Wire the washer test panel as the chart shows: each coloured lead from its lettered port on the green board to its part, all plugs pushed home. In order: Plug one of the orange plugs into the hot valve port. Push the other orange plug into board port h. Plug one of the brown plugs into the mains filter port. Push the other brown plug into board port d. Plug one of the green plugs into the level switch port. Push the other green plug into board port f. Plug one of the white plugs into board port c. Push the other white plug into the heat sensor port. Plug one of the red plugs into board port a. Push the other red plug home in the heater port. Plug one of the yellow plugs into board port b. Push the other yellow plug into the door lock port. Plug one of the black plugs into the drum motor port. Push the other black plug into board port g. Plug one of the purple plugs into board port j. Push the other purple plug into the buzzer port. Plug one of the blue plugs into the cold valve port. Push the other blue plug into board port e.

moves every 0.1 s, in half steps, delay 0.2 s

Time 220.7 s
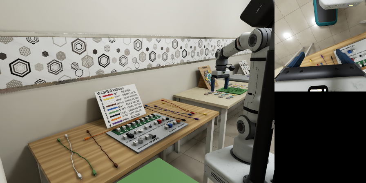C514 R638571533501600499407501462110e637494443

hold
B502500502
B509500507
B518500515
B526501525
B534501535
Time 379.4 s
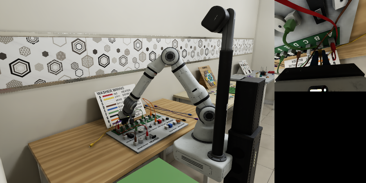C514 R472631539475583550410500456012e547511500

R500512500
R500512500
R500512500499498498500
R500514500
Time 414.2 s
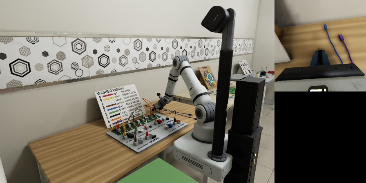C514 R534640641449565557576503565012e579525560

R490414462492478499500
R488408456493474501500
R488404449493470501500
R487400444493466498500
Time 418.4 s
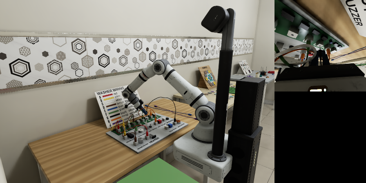C514 R516631580563578496506500600012e539530537

R500508500
R502512499
hold
hold
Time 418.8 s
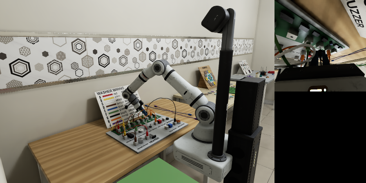C514 R516632580563578496506500600012e539531537

hold
hold
hold
R503504500
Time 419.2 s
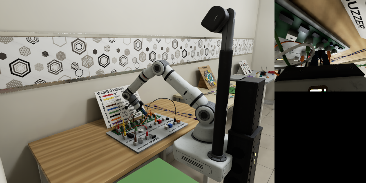C514 R516633580563578496506500600012e539531537

R503508500
R503512500
R502514499
R502516499
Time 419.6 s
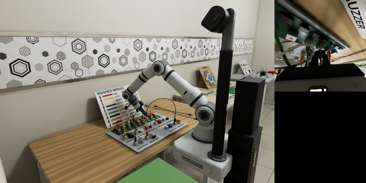C514 R516633580563578496506500600012e539531538

R503518500
R503518500
R503518500
hold
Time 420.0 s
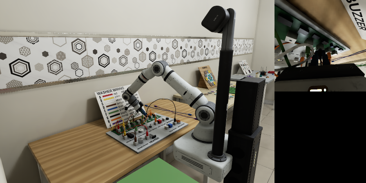C514 R515634580563577496506500600012e538532538

hold
R503508500
R503500500500500503515
R504500499500500503514
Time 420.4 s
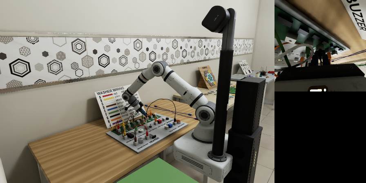C514 R515634580564577496506500600012e538533538

hold
R503498500
R498498501500500500500
hold
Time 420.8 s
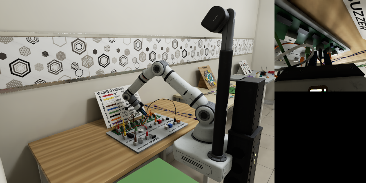C514 R516634580563578496506501600026e539532538

hold
hold
R492468503501500504500
R483434508502502509500
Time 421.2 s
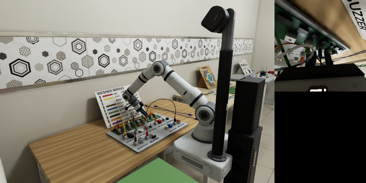C514 R516634580563578496506501600026e538532538

R486410514501504517500
R494406518501506527500
R503404520502508534500
R510404520503508536500
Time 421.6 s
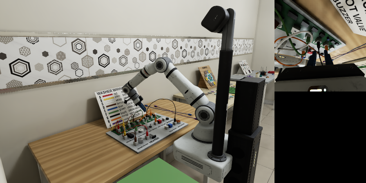C514 R513618583553585495508501600026e546523535

R512410521503508536500
R511414524504508538500
R515418529506508536500
R519422534506510536500
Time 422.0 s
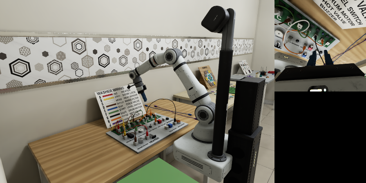C514 R515599588528596495514501599026e562510530

R524438547506512536500
R531458559507516535500
R537482573508518532500
R540502580508520532500
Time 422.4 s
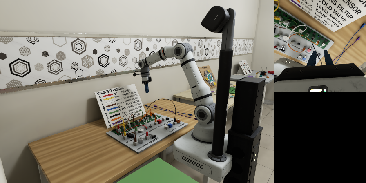C514 R521585599499600499524501597026e574504526

R541526585509520531500
R540544580512518531500
R537558576515518532500
R535566574515518532500
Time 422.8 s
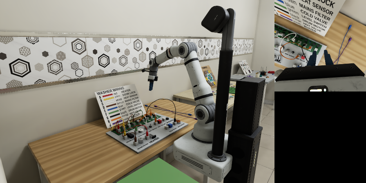C514 R529591616477597507536502593026e581504531

R534570572515516532500
R534574572515516532500
R534574572516516530500
R534574572518516529500
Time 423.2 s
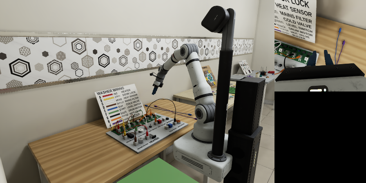C514 R537605631457588520547502588026e586508540

R533572571518516529500
R532570569520516528500
R532570566520516528500
R533570568520516525500
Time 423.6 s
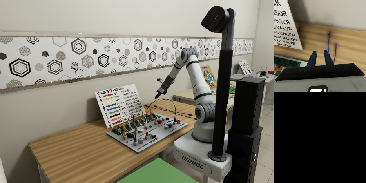C514 R544620646444574537557502582026e589515552

R536570571521516527500
R538566567521516524500
R526544543515512516500
R508516517
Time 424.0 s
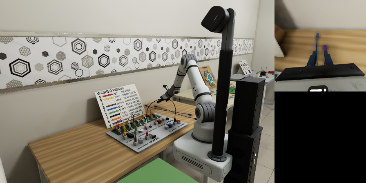C514 R552634660438558552565502576026e594528566

hold
hold
hold
hold
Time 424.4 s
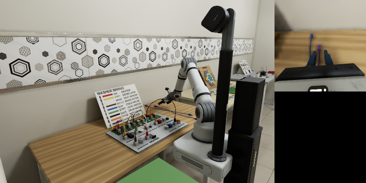C514 R552634661437556554566502575026e594530568

hold
R496500498
hold
hold
hold
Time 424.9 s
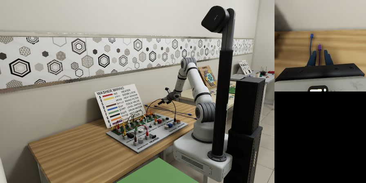C514 R552634661437556554566502575026e594530568

R484512512500504500500
R470524524500508500500
R461530528500508500500
R466524524500506500500
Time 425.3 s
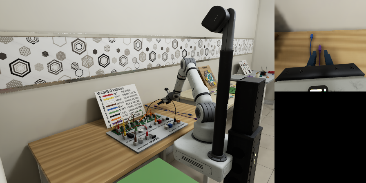C514 R549637663439556555568502573026e592533570

R474522518500504500500
R481520518500504500500
R489518511
R495512507
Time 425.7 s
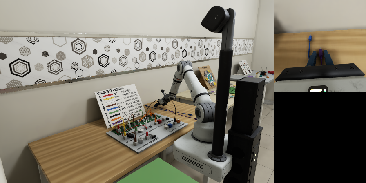C514 R543642667441557557570502571026e588538573

hold
hold
hold
R500504500500500500474
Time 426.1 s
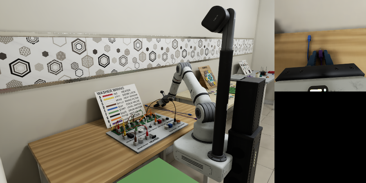C514 R542643668441556558571501571026e587539574

hold
hold
hold
hold
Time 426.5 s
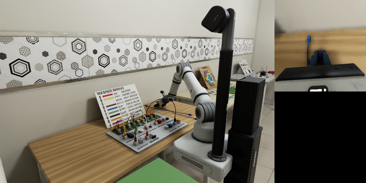C514 R542643668441556558571501571013e587539574

hold
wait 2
R498478491493496498500
R495450481488492494500
R494424467485490494500
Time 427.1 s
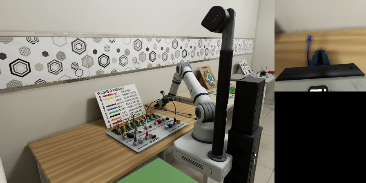C514 R542642668441557557570502571012e587538573

R494418454485488494500
R493416447484486492500
R493412439484484492500
R493410437484484492500
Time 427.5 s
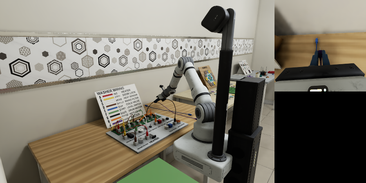C514 R541626659439565546564506576012e588526563

R495410435484484492500
R494410434484484490500
R494410434483484485500
R494408434482486481500
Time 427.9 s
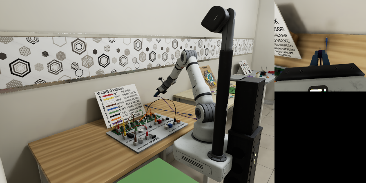C514 R539605644440574530555512583012e590514550

R495410433481486476500
R494416431481488472500
R491424431481490469500
R490444429481492466500
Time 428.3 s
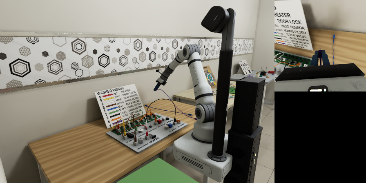C514 R538589632450585516550513585012e589506538

R490464429481494466500
R492486435480496465500
R491506441480498465500
R490528449480500465500
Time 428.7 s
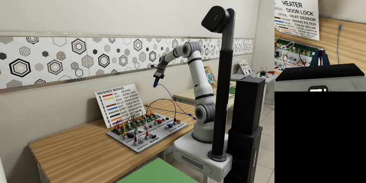C514 R536581617474597502550512586012e586503531

R491546453480500465500
R493558462481498466500
R492564468481498466500
R496568472483500465500
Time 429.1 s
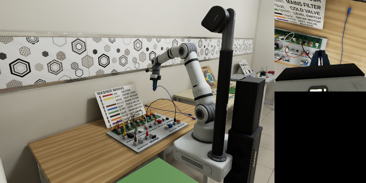C514 R534590609496599490553511584012e579507535

R496572475484500464500
R497572477484500464500
R497576477484500464500
R499584476486498466500
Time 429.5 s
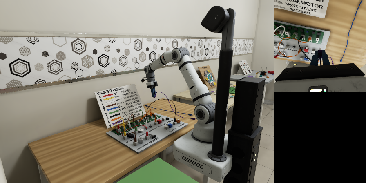C514 R534604603521595478555507583012e568515543

R499586473487498467500
R499580476490498472500
R499570483492500481500
R498548491495500491500
